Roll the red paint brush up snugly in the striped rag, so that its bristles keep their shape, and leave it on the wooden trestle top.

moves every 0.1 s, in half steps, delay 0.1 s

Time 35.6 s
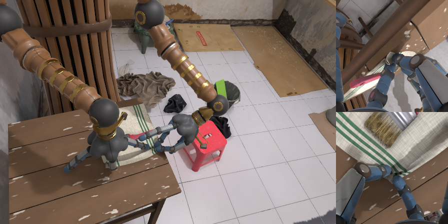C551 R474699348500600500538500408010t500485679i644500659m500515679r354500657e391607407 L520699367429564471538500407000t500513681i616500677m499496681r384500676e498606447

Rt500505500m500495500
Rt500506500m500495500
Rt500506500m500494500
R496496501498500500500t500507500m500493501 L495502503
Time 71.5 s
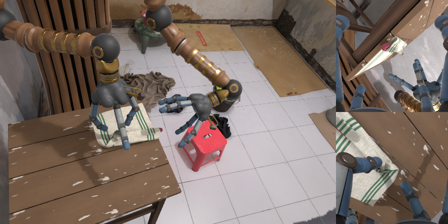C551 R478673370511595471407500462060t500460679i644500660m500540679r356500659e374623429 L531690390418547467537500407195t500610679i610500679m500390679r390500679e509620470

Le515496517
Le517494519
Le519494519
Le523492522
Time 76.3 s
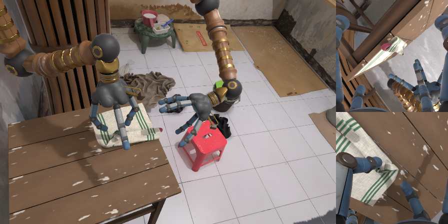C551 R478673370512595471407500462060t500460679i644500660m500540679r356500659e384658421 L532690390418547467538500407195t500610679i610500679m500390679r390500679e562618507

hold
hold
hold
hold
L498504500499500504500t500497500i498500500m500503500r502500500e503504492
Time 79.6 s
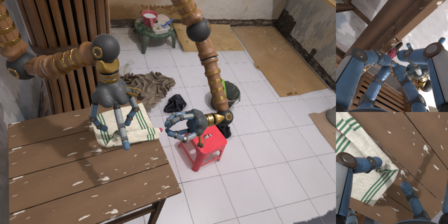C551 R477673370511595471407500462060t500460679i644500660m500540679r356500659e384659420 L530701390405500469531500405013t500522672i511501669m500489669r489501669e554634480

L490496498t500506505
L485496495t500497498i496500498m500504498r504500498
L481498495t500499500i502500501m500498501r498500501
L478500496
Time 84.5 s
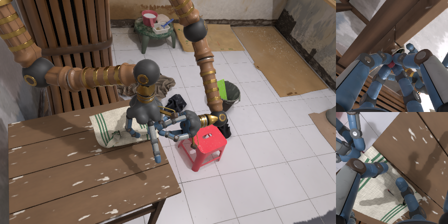C551 R505690373503599489407499462029t500476679i646500657m500524679r354500657e406653406 L522701388405500469531500405013t500516677i513500679m499483676r490500680e551636483

R499522506
R494518509
hold
hold
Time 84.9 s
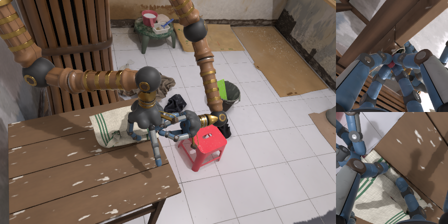C551 R505695375504599490407500462029t500476679i646500657m500524679r354500657e405653407 L522701388405500469531500405013t500516677i513500679m499483676r490500680e551636483

R500498500
hold
R498498502
R495498505
R494500509
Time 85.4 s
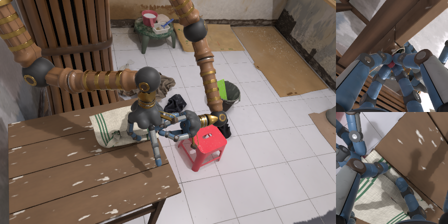C551 R505695375504599490407500462029t500476679i646500657m500524679r354500657e404653407 L522701388405500469531500405013t500516677i513500679m499483676r490500680e551636483

R492500511
R492500513
R491500517
R491500519
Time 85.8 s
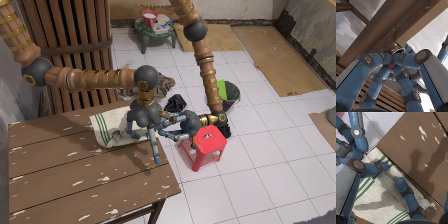C551 R504695377504599490407500462029t500476679i646500657m500524679r354500657e403654409 L522701388405500469531500405013t500516677i513500679m499483676r490500680e551636483

R491500517
R491500517
R491498517
R491498517
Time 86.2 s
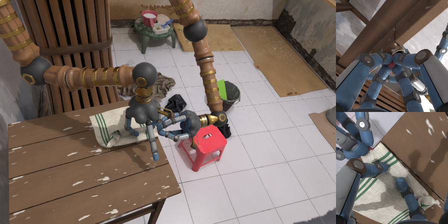C551 R502696381504599490407500462029t500476679i646500657m500524679r354500657e401655410 L522701388405500469531500405013t500516677i513500679m499483676r490500680e551636483

R491502515
R494502513
R494502511
R494504509m499500500
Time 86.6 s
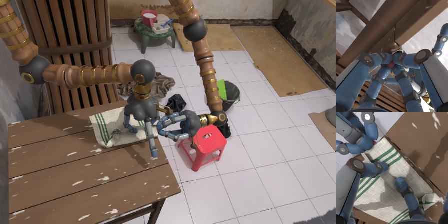C551 R501696384504599490407500462028t500476679i646500657m501524679r354500657e400655412 L522701388405500469531500405013t500516677i513500679m499483676r490500680e551636483

hold
hold
hold
Rm499502501
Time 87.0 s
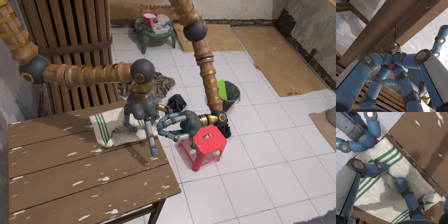C551 R500696385504599490407500462027t500476679i646500657m500522678r354500657e399656412 L522702388405500469531500405013t500516677i513500679m500483676r490500680e551636483

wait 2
Rm500503502
hold
Rm501503502
Rm501504502
hold
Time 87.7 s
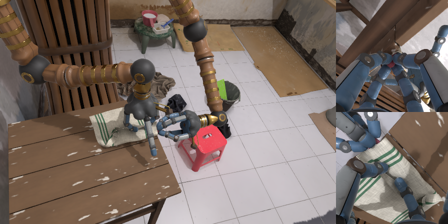C551 R500696385504599490407500462027t500476679i646500657m499522678r354500657e399656412 L522702388405500469531500405013t500516677i513500679m500483676r490500680e551636483

Rm502504502
hold
Rm502505502
hold
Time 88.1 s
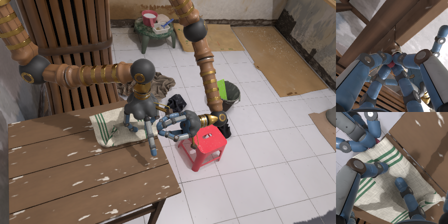C551 R500696385504599490407500462027t500476679i646500657m500523678r354500657e400656412 L522702388405500469531500405013t500516677i513500679m500483676r490500680e551636483

hold
hold
hold
Rm501505502
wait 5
Rm502505503
hold
hold
hold
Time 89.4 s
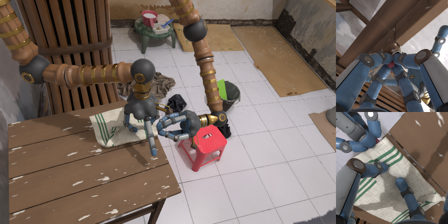C551 R501696385504599490407500462028t500476679i646500657m500524679r354500657e400656412 L522702388405500468532500405013t500516677i513500679m500483676r490500680e551636483

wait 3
R495504503
R494508509
R492508511
R492510513
R491512515504500501500m498506502
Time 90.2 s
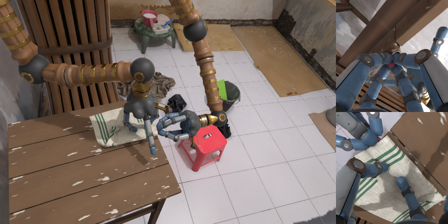C551 R500696386504599490407500462027t500476679i646500657m504523679r354500657e398656413 L522702388405500469531500405013t500516677i513500679m500483676r490500680e551636482

R493512515m496507503
R494510513506500503500m495507503
R492502513508500503500m498501500
R491500515m498498499
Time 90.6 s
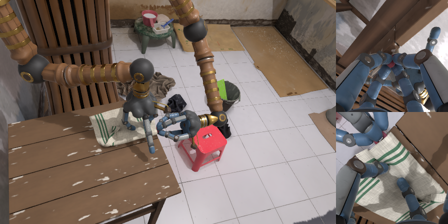C551 R499698389502600493407499462032t500476678i646500657m500528681r354500657e398656413 L522701388405500469531500405013t500516677i513500679m500483676r490500680e551636483

R491500519m499497499
R491500519502500500500m499497499
R493500517
R494496513m500498499
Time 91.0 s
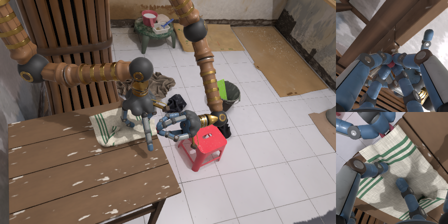C551 R497699393501600495407500462029t500476679i646500657m500525679r354500657e397657415 L522701388405500469531500405013t500516677i513500679m500483676r490500680e551636483

R494494511
R494492511
R494490509
R495484505498500498500
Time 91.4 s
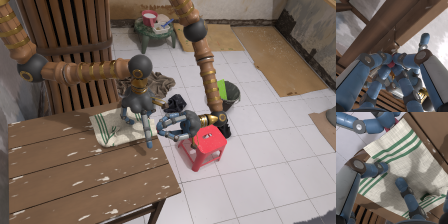C551 R496697396502600495407500462028t500476679i646500657m500524679r354500657e396657416 L522701388405500469531500405013t500516677i513500679m500483676r490500680e551636483

R496478501
R498484500498500500500
R498494500
hold
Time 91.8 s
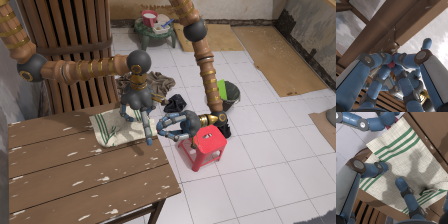C551 R496694396503600494407500462028t500476679i646500657m500524679r354500657e396657416 L522701388405500469531500405013t500516677i513500679m500483676r490500680e551636483

hold
R496486497498500500500t500497500m500503500
R493474493t500491500m500509500
R491470490496500497500t500486500m500514500
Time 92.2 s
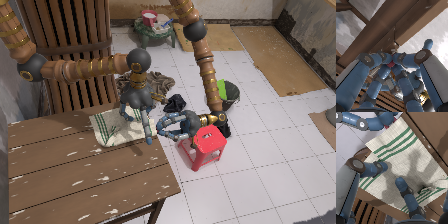C551 R495691395503600493407500462035t500472679i646500657m500527678r354500657e396657415 L522701388405500469531500405013t500516677i513500679m500483676r490500680e551636483

R494470489496500497500t500484500m500517500
R498474489496498497500t500483500m500518500e511498506
R501484492t500483500m500519500e513498518
R502490498t500483500m500519500e513500522
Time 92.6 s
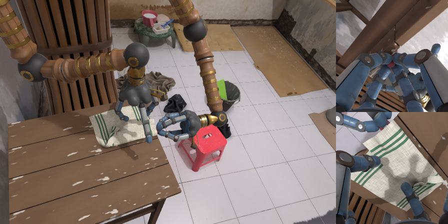C551 R495686393505599491408501462078t500451679i646500657m500548678r354500657e397657417 L522701388405500469531500405013t500516677i513500679m500483676r490500680e551636483

R498494498498500500500t500483500m500519500e510500524
R494496497t500485500m500516500e506500525
R490498498498498502500t500491500e504500525
R490498496e505500519
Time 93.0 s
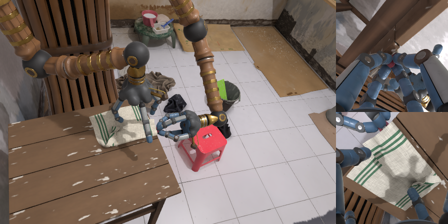C551 R495686392504599490408500461117t500431679i646500657m500568679r354500657e399657423 L522701388405500469531500405013t500516677i513500679m500483676r490500680e551636483

R495496495496498499500e506500515
R499492496e506498513
R498492498e508498511
R496494497e508498511
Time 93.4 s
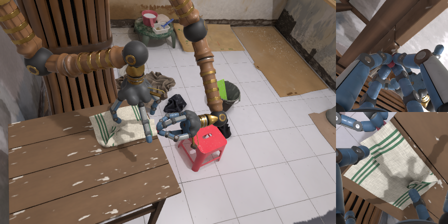C551 R494684391505599489408500460119t500431679i646500657m500569678r354500657e399657426 L522701388405500469531500405013t500516677i513500679m500483676r490500680e551636483

R494494497498498500500e506498513
R494486487494494499500e509498518
R490474474492492499500e511498518 Le507496493
R489470466492490499500e513496510
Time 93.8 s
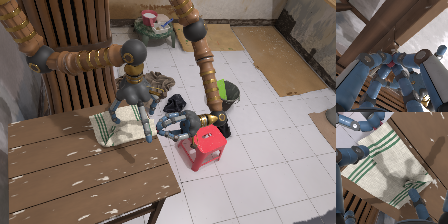C551 R493681387506599486410499457119t500431679i646500657m500569678r354500657e400657429 L522701388405500469531500405013t500516677i513500679m500483676r490500680e552636482

R492472460490490500500
R496476461490490500500
R498480463492492499500
R497486467492492499500
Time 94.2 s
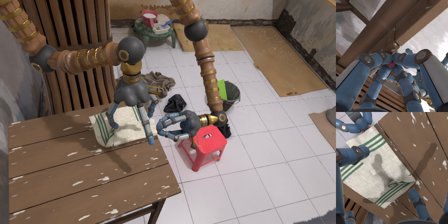C551 R493676378508598480414497450119t500431679i646500657m500569678r354500657e402656429 L522701388405500469531500405013t500516677i513500679m500483676r490500680e552636482

R495488469494494499500
R497492481496496499500
hold
R498500500
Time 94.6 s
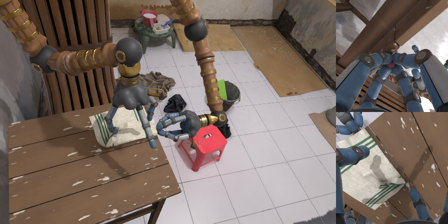C551 R492675374509597478415495447119t500431679i646500657m500569678r354500657e403656428 L522701388405500469531500405013t500516677i513500679m500483676r490500680e552636482

hold
Rt500501500m500499500
R492498511498502498500m500498500
R486500524t500509499i497500502m500488499r503500503
R483500532498502498500t500503500i500501500m500497500r500501500
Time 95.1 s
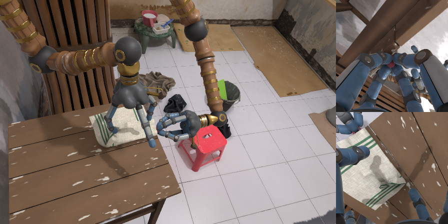C551 R491675376509597477415496448113t500434679i645500658m500566678r354500658e400657428 L522701388405500469531500405013t500516677i513500679m500483676r490500680e552636482

R482502536496504497500t500507499i499500501m500491499r501500501
R482504536496504497500t500499501i502500499m500502501r499500499
R480506537496504497500
R477508539496504497500
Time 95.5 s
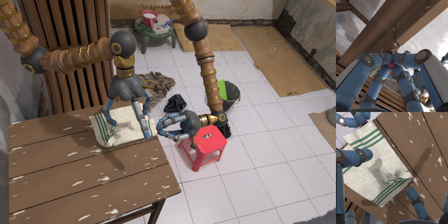C551 R487676384511596474413496451107t500436679i646500658m500563679r355500658e392658428 L522701388405500469531500405013t500516677i513500679m500483676r490500680e552636482

R477510543496504497500t500499500i501500499
R475512542496506497500
R475516542497506495500
R477520543497506495500
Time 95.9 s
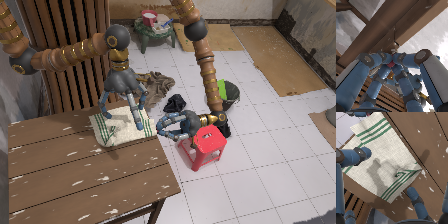C551 R482679393512595470411497454109t500435679i644500659m500564679r354500658e382660426 L522701388405500469531500405013t500516677i513500679m500483676r490500680e552636482

R477520541496506497500
R480522537496504497500
R483526532495504495500
R483528530497506495500
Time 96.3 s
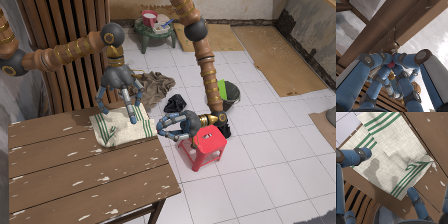C551 R478684401514593466409498458109t500435679i644500659m500564679r354500658e373660424 L522701388405500469531500405013t500516677i513500679m500483676r490500680e552636482

R481532527496504497500e472500499
R484534524496502497500
R489536518498504498500
R491534515500502498500
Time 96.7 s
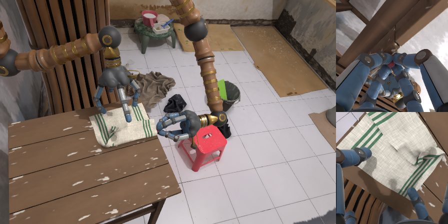C551 R475692406515592463408499462109t500435679i644500659m500564679r354500658e367660423 L522701388405500469531500405013t500516677i513500679m500483676r490500680e552636482

R495532507498502498500
R495528505
R495524503
R496516501
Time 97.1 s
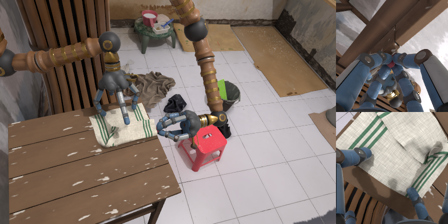C551 R475698407515591462407499463109t500435679i644500659m500564679r354500658e364660422 L522701388405500469531500405013t500516677i513500679m500483676r490500680e552636482

R498506502
Rm500501500
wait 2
L498494502488500496500
L497492504475500492500
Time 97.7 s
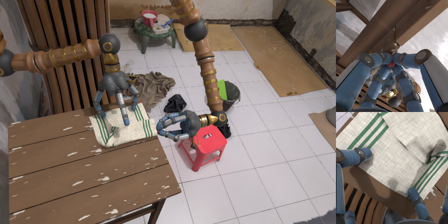C551 R475699407515591462407500463110t500436679i644500659m501565679r354500658e364660422 L522701388405500469531499405013t500516677i513500679m499483676r490500680e552636483

L497490504469500491500t500485491i471500481m501521488r529500480
L497490504469498491500t500483489i468500478m501524485r532500476
Rm499501500 L495492503471498489500t500481487i465500475m501527482r535500473
L497492504471498489500t500480487i464500474m501528481r536500472
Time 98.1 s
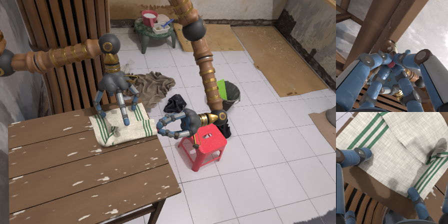C551 R475699407515591462407500463110t500436679i644500659m501565679r354500658e364660422 L522700388405500468531475408013t500516677i513500679m499483676r490500680e549638486

L497494504471498491500
Rt500499500 L497494504471498491500
Rm498501501 L495494505471496489500
L495494505471496489500e491504515
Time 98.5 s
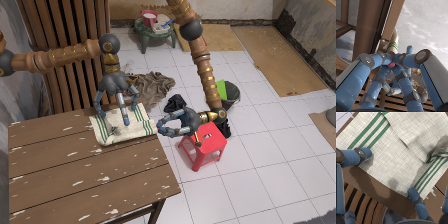C551 R475699407515591462407500463110t500436679i644500659m500565678r354500658e364660422 L521699389406500466530453417012t500515677i513500679m499483676r490500680e546640489

L497494506471498489500
L497494506471498489500
L495494505471498489500
L495494505471498489500
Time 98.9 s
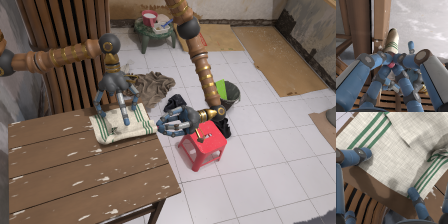C551 R475699407515591462407499462110t500435679i644500659m500565679r354500658e364660422 L521698390407500464527433431012t500515677i513500679m499483676r490500680e543641492

L495494505471498489500
L497496508471498489500
L497496508471500489500
L495496507471500489500e493502507
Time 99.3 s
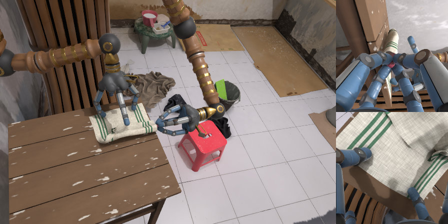C551 R475699407515591462407499462110t500435679i644500659m500565679r354500658e364660422 L521697391407500462521417448012t500515677i513500679m499483676r490500680e539642494

L495496507471500489500e505496509
L495496507472500487500e513490508
Rm497501500 L497496508472500487500e505494507
L497498508471500489500e495500505
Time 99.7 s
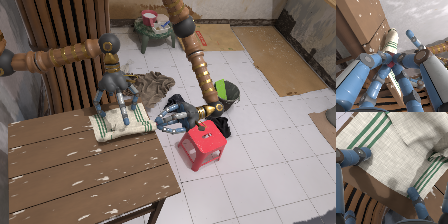C551 R475699407515591462407499462110t500435679i644500659m500565679r354500658e364660422 L520696393407500462513406468012t500515677i513500679m499483676r490500680e540641496

L495498507471500489500e501498504
L495498507471500489500e511492506
L497498508472500487500e507494505
L495500507473500490500e506496503
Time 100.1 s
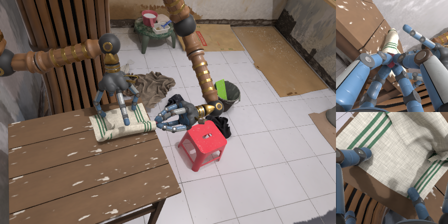C551 R475699407515591462407499462110t500435679i644500659m500565679r354500658e364660422 L519696394408500462504401490012t500515677i513500679m499483676r490500680e541641498

L495500503485500493500e506496499
hold
Lt500483489i467500476m501526483r533500474
L498498502500500500500t500487492i473500482m501520488r527500481
